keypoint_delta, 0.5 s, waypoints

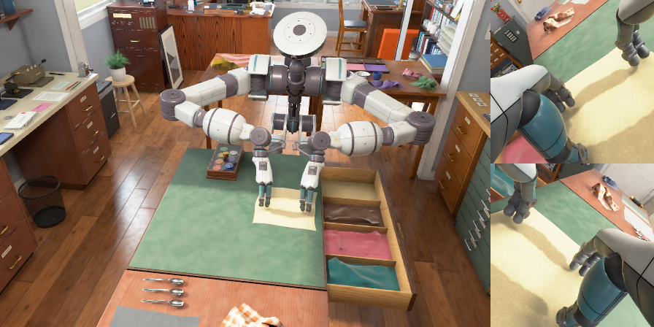R 83 1016 1296, 0 100 0, -3 0 -100, 73, tips 21 11 153, 30 105 155, 6 104 155. L 255 1014 1263, 0 100 -1, 24 1 97, 72, tips 21 -12 153, 30 -104 154, 6 -104 155. Base. Camera 1849, 0 55 84, 100 0 0

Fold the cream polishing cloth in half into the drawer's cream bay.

R502506501500500495501500504t500500500i500500500m500499500 L502507501498500495500500504t500500500i500499500m500501500 B500500500
